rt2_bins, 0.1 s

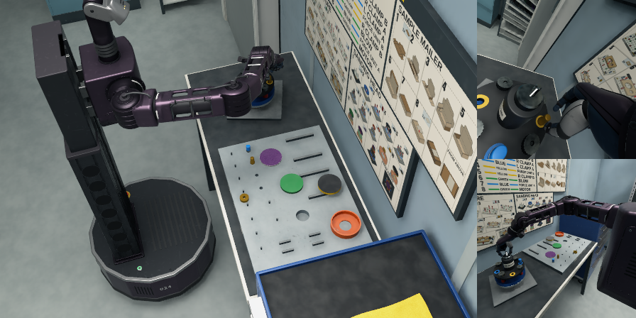R 568 59 146, 1 4 -100, 63 78 3, 14, tips 13 21 105, 13 58 106, 5 36 63, -8 33 56, -18 33 50. Base. Camera 131 -1399 1577, 12 61 -78, 96 -28 -7

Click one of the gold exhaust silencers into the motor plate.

0 128 128 128 128 128 128 217 137 133 127 128 134 128 128 128 133 128 128 131 128 128 128 128 128 128
